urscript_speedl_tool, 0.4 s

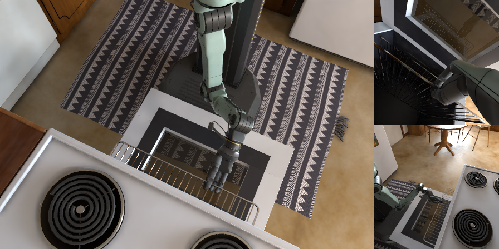R 74 1144 245, -43 -11 -90, -5 99 -10, 0, tips 20 51 148, 27 60 149, 5 55 146, -16 59 145. Camera 1755, 0 92 39, 100 0 0

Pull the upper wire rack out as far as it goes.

speedl(in_tool([-0.002, 0.001, -0.020, 0.00, 0.00, 0.00]), a=5)
rq_move(255)
set_thumb([0.000, 0.000, 0.000])
set_index([0.001, -0.005, -0.001])
set_middle([0.000, 0.000, 0.000])
set_ring([0.000, 0.000, 0.000])
